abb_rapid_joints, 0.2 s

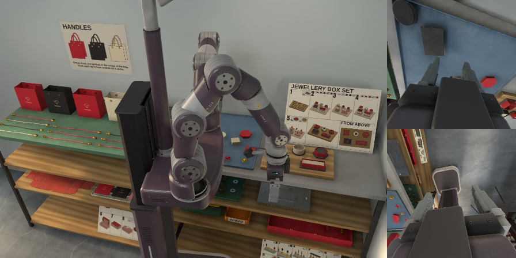R joints -15 4 21 124 0 31 14, 329 -117 251, 0 0 -100, 0 -100 0, 94. L joints 92 50 17 85 0 28 -5, 49 628 88, 0 -1 -100, 100 -5 0, 56. Torso joints 779. Base. Camera 246 -1033 1122, -15 81 -57, 99 15 -6
T_ROB_R: MoveAbsJ [-14.5,3.9,21.3,124.1,0.2,30.7,14.4], vmax, fine, tool0;
T_ROB_R: g_MoveTo 94.0;
T_ROB_L: MoveAbsJ [91.5,50.0,17.0,84.9,0.4,28.5,-4.5], vmax, fine, tool0;
T_ROB_L: g_MoveTo 55.6;
Set_torso [779.2];
Set_base [0.0,0.0,0.0];

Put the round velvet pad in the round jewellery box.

T_ROB_R: MoveAbsJ [-14.6,3.9,21.3,124.1,0.0,30.7,14.5], vmax, fine, tool0;
T_ROB_L: MoveAbsJ [96.5,55.1,13.8,77.4,0.1,33.5,-6.2], vmax, fine, tool0;
